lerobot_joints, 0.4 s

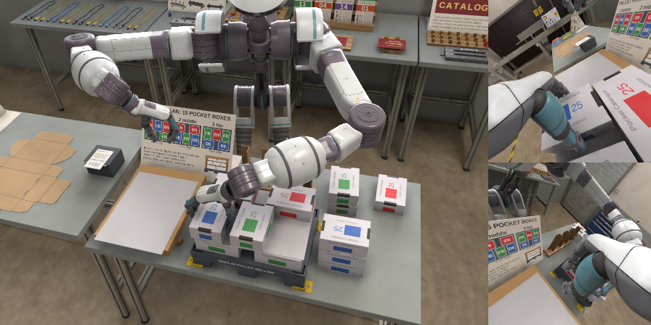R joints 128 86 -92 123 128 -79 -62, 474 -341 1087, 1 0 -100, -14 99 0, 31, tips 21 32 153, 30 83 155, 6 84 154. L joints 107 20 -89 85 111 -58 -45, 686 -159 920, -7 -5 -100, 20 98 -6, 113, tips 22 8 153, 29 -126 155, 6 -125 155. Torso joints 438. Base. Camera 1657 38 2035, -74 -6 -67, -4 100 -5
{"right_j1.pos": 128.0, "right_j2.pos": 86.3, "right_j3.pos": -91.8, "right_j4.pos": 122.7, "right_j5.pos": 127.9, "right_j6.pos": -78.9, "right_j7.pos": -62.5, "right_grip.pos": 26, "right_thumb_x.pos": 21.3, "right_thumb_y.pos": 32.3, "right_thumb_z.pos": 153.0, "right_index_x.pos": 29.8, "right_index_y.pos": 83.3, "right_index_z.pos": 154.9, "right_middle_x.pos": 5.9, "right_middle_y.pos": 83.8, "right_middle_z.pos": 154.3, "left_j1.pos": 107.5, "left_j2.pos": 20.3, "left_j3.pos": -88.8, "left_j4.pos": 85.0, "left_j5.pos": 111.4, "left_j6.pos": -57.9, "left_j7.pos": -45.3, "left_grip.pos": 95, "left_thumb_x.pos": 21.5, "left_thumb_y.pos": 7.9, "left_thumb_z.pos": 153.4, "left_index_x.pos": 29.3, "left_index_y.pos": -126.4, "left_index_z.pos": 154.6, "left_middle_x.pos": 5.8, "left_middle_y.pos": -125.2, "left_middle_z.pos": 155.4, "t1.pos": 437.6, "forward.pos": 0.0, "left.pos": 0.0, "turn_left.pos": 0.0}

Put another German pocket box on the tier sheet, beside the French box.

{"right_j1.pos": 128.0, "right_j2.pos": 86.3, "right_j3.pos": -91.7, "right_j4.pos": 122.7, "right_j5.pos": 127.9, "right_j6.pos": -78.9, "right_j7.pos": -62.4, "right_grip.pos": 26, "right_thumb_x.pos": 21.7, "right_thumb_y.pos": 32.1, "right_thumb_z.pos": 152.9, "right_index_x.pos": 29.8, "right_index_y.pos": 83.9, "right_index_z.pos": 155.0, "right_middle_x.pos": 5.9, "right_middle_y.pos": 83.4, "right_middle_z.pos": 154.7, "left_j1.pos": 112.7, "left_j2.pos": 17.4, "left_j3.pos": -93.6, "left_j4.pos": 85.6, "left_j5.pos": 107.0, "left_j6.pos": -60.3, "left_j7.pos": -40.3, "left_grip.pos": 100, "left_thumb_x.pos": 21.4, "left_thumb_y.pos": 13.9, "left_thumb_z.pos": 151.4, "left_index_x.pos": 30.3, "left_index_y.pos": -129.4, "left_index_z.pos": 153.6, "left_middle_x.pos": 5.8, "left_middle_y.pos": -130.0, "left_middle_z.pos": 154.4, "t1.pos": 437.4, "forward.pos": 0.0, "left.pos": 0.0, "turn_left.pos": 0.0}
